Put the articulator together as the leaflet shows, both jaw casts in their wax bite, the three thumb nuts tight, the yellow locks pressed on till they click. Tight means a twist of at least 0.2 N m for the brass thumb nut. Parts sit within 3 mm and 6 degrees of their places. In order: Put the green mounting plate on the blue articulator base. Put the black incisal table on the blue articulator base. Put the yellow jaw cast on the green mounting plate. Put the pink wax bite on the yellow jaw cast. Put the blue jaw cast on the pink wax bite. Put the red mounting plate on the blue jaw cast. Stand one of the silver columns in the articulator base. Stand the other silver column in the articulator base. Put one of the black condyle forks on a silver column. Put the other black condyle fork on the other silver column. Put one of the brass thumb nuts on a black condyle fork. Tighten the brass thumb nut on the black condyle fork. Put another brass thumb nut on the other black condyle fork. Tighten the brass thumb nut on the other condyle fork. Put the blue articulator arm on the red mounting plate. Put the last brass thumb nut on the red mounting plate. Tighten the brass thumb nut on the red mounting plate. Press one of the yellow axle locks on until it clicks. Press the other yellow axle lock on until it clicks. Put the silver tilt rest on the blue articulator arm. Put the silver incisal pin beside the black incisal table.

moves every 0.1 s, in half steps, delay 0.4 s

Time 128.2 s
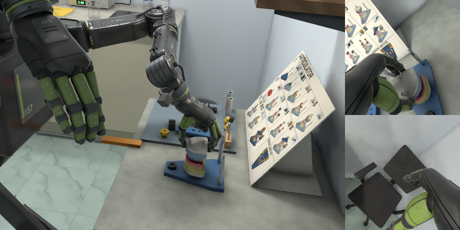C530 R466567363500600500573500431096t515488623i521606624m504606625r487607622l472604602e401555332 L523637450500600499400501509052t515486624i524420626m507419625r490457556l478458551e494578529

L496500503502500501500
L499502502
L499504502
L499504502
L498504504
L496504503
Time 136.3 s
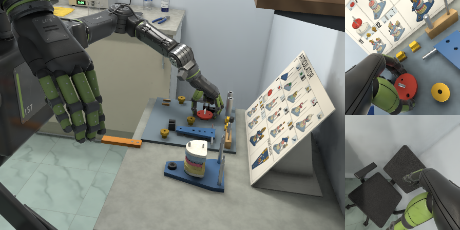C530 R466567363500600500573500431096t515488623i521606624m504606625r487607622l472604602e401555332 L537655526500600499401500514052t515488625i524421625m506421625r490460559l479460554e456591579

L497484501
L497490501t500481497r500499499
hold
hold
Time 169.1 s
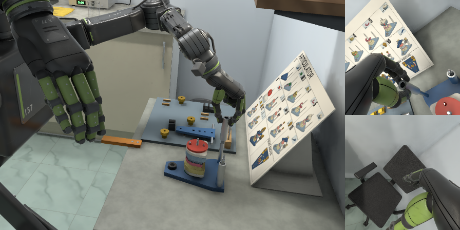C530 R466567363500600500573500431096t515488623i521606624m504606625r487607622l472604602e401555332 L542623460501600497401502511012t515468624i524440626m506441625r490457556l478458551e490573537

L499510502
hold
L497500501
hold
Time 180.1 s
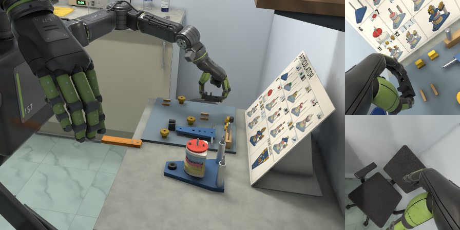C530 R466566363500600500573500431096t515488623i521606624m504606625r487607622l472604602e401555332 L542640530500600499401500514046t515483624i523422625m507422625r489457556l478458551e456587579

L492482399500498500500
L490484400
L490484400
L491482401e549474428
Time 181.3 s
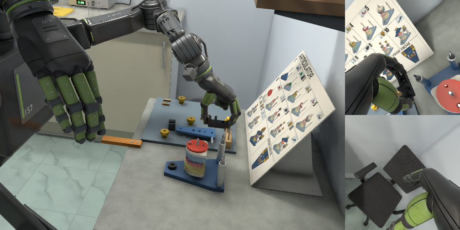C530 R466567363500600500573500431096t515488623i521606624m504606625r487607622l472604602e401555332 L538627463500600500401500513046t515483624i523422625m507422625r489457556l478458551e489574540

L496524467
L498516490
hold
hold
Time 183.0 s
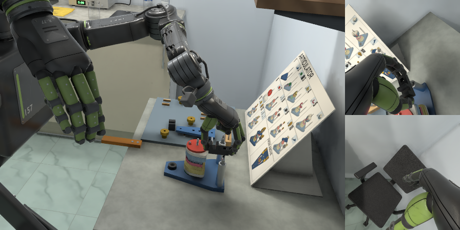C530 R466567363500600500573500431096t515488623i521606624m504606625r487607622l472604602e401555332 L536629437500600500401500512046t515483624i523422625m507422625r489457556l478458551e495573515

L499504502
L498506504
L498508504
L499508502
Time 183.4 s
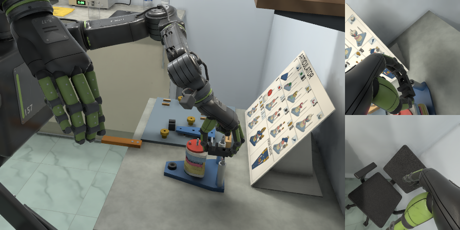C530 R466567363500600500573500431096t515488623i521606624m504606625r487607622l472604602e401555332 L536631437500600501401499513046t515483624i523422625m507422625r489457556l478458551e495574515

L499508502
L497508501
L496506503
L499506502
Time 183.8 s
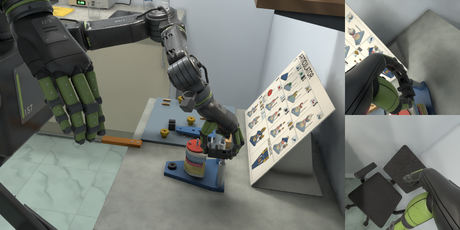C530 R466567363500600500573500431096t515488623i521606624m504606625r487607622l472604602e401555332 L536633437499600501401499513046t515483624i523422625m507422625r489457556l478458551e496575515

L499508502
L496510503
L496510503
L496508503
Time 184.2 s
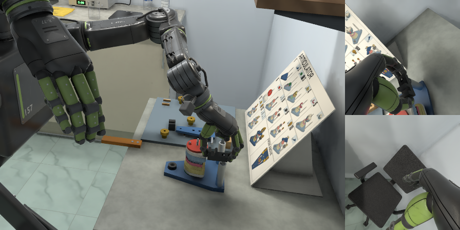C530 R466567363500600500573500431096t515488623i521606624m504606625r487607622l472604602e401555332 L536634437500600501401500513046t515483624i523422625m507422625r489457556l478458551e496576515

L496506503
hold
hold
L496500503t500482496i500508499m499509498
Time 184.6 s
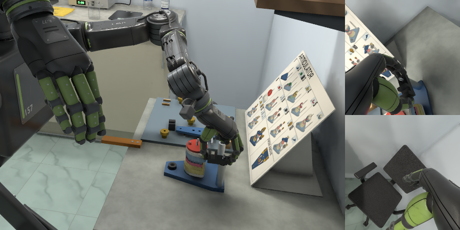C530 R466567363500600500573500431096t515488623i521606624m504606625r487607622l472604602e401555332 L536637437500600501401499513046t515482624i523422625m507422625r489457556l478458551e496577515

Lt500494499i500503500m500503499
Lt500501500i500499500m500499500
Lt500503500i500497500m500497500
Lt500505500i500496500m500496500
L499500502t500507500i500495500m500496500r500502503l501502502
Lt500505500i500497500r500502506l500501502
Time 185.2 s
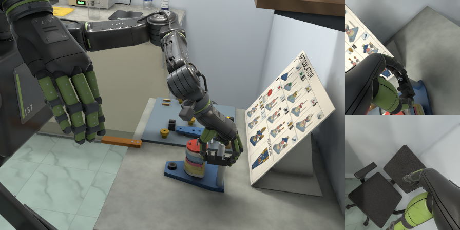C530 R466567363500600500573500431096t515488623i521606624m504606625r487607622l472604602e401555332 L536638437500600501401500513047t515483624i523421625m506421625r489457556l478458551e496578515

Lt500502500i500501500m500499500r501502506l501502505
Li500502500m500501500r500500502l500500504
Li500501500r500500502l500500502
Lr500500502l500500502
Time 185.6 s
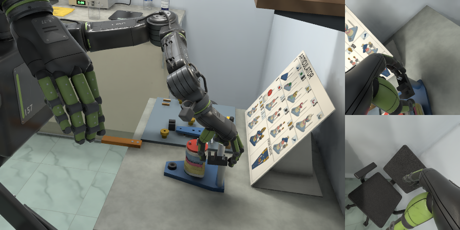C530 R466567363500600500573500431096t515488623i521606624m504606625r487607622l472604602e401555332 L536638437499600501401499513058t515489624i523416625m506416625r490459558l478459552e496578515

Lr500501503
Lr500500502
Lr500500502l501500502
L498496504
L498488504
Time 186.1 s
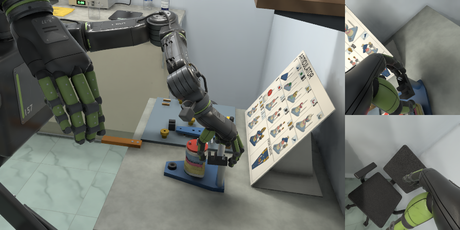C530 R466567363500600500573500431096t515488623i521606624m504606625r487607622l472604602e401555332 L536638437499600501401499513058t515490624i523417625m506417625r490460564l478460557e496578515

L497476501
L497454501l500501500
L496438509498496499500t500501500i500499500m500498500e492464503
L485444537500476500500
L473460567500456500500i500499500
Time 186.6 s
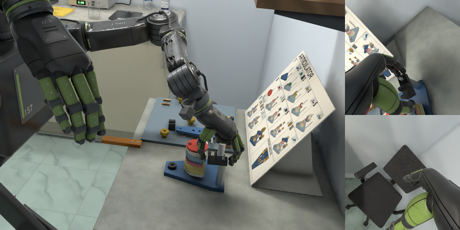C530 R466567363500600500573500431096t515488623i521606624m504606625r487607622l472604602e401555332 L536637437499600501401499513058t515490624i523417625m506417625r490460566l479460559e496577515

L467490584500446500500
L464516591500442500500
L464530591500440500500e496506531
L465534589500438500500e496508531
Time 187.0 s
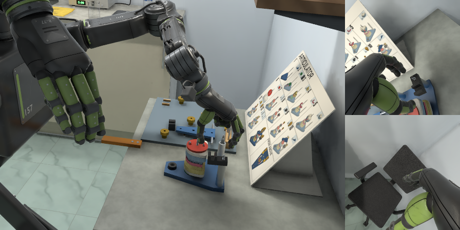C530 R466567362500600500573500431096t515488623i521606624m504606625r487607622l472604602e401555332 L534625442500600501400500500060t515490624i523416625m506415625r490460566l479461559e495571517

L465536589502438501500e493500528
L464536591502440501500e487480527
L464534591500440500500e486480529
L464534591500438500500e489500537
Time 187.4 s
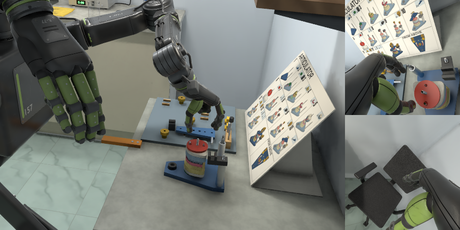C530 R466567363500600500573500431096t515488623i521606624m504606625r487607622l472604602e401555332 L526629461500600499410500457060t515491624i523416625m506415625r490460566l479461559e493570525

L464536591502438501500e489504537
L464538591502440501500e486500540
L465534589500442500500e483508545
L467532584500444500500
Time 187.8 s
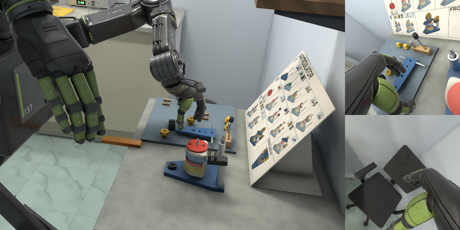C530 R466567363500600500573500431096t515488623i521606624m504606625r487607622l472604602e401555332 L519637480500600499438500422060t515491624i523416625m506415625r490460566l479461559e491568532

L473524567500456500500
L481518546500470500500
L490508522502484501500
hold
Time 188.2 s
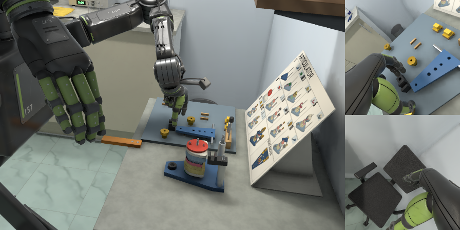C530 R466567363500600500573500431096t515488623i521606624m504606625r487607622l472604602e401555332 L511645500501600499479500402060t515491624i523416625m506415625r490460566l479461559e487569541

L498498499
hold
L497500501
L498510504
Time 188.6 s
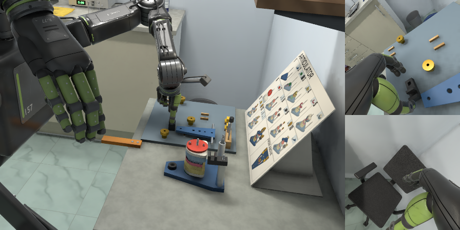C530 R466567363500600500573500431096t515488623i521606624m504606625r487607622l472604602e401555332 L508648508501600500498500400060t515491624i523416625m506415625r490460566l479461559e485573548

L499522502
L497528501
L497526501
L499520502498500499500
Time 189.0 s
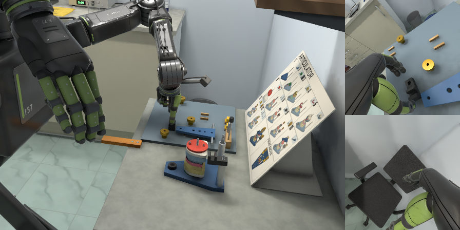C530 R466567363500600500573500431096t515488623i521606624m504606625r487607622l472604602e401555332 L508648508501600500498500400060t515491624i523416625m506415625r490460566l479461559e485573548

L497514501
hold
L500500500500500500500
L500498500t500494500i500506500m500506500
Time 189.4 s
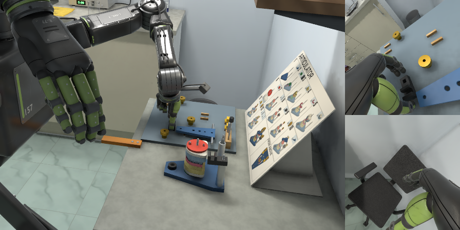C530 R466567363500600500573500431096t515488623i521606624m504606625r487607622l472604602e401555332 L508654508500600500498500400060t515491624i523416625m506415625r490460566l479461559e486576547

Li500511500m500511500
Li500505500m500507500
Lt500496500i500505500m500505500
Lt500495500i500502500m500501500
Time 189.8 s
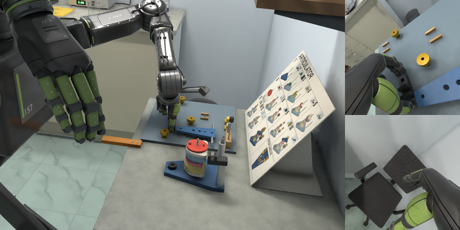C530 R466567363500600500573500431096t515488623i521606624m504606625r487607622l472604602e401555332 L508656508500600500498500400060t515490624i523416625m506415625r490460566l479461559e487577547

Lt501486498i500506499m500505498r500500497l500499498
Lt502477496i499510498m500509497l501500497
Lt502477496i499511498m499510497r500500497l501499497
Lt502476495i499513498m499512497r500500497l501499498
Lr500500497l501499498
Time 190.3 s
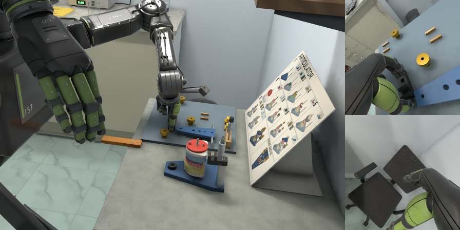C530 R466567363500600500573500431096t515488623i521606624m504606625r487607622l472604602e401555332 L508656508500600500498500400048t515487624i524423625m506423625r490460566l479461559e487577547

Lr500500497l500500498
Lt501476495r500500497l500500498
hold
Lr500499498l500499498
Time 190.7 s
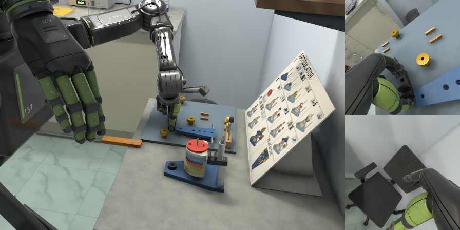C530 R466567363500600500573500431096t515488623i521606624m504606625r487607622l472604602e401555332 L508656508500600500498500400046t515484624i524424625m506424625r490460562l479460556e487577547

hold
L497494501
L497490501r500499499l500499499
L497482501
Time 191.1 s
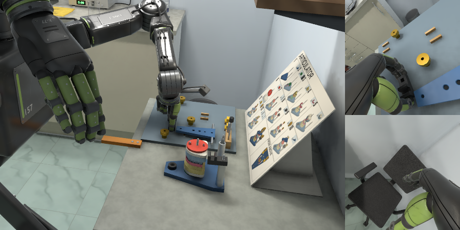C530 R466567363500600500573500431096t515488623i521606624m504606625r487607622l472604602e401555332 L508656508500600500498500400046t515484624i524424625m506424625r490460559l479460553e487577547

L497478501
L499480502r499499499
L499484502
hold
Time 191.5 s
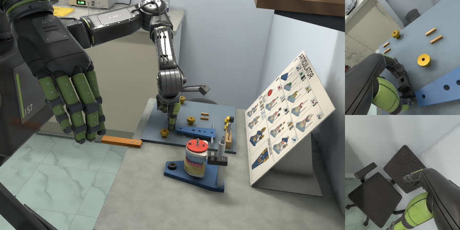C530 R466567363500600500573500431096t515488623i521606624m504606625r487607622l472604602e401555332 L508655508500600500498500400046t515484624i524424625m506424625r490459557l478458552e486576547

hold
hold
L507490486500514500500e504488486
L519480469500532500500e507478475
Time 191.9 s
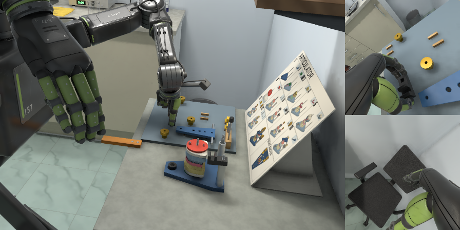C530 R466567363500600500573500431096t515488623i521606624m504606625r487607622l472604602e401555332 L508651508500600500498500400046t515484624i524424625m506424625r490458556l478458551e486575548

L532470451500550500500
L541464437500564500500
L544460430498572499500
L547460429498574499500
